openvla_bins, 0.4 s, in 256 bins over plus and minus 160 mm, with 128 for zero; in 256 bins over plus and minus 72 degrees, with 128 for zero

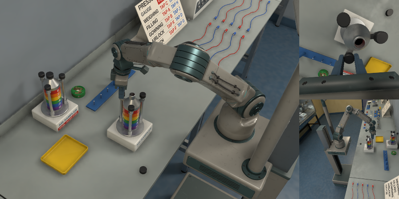R -115 -27 1439, -8 70 71, -5 71 -70, 25. Base. Camera 1249, 8 -70 -71

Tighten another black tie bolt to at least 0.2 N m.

128 128 129 128 129 129 49 128 128 128
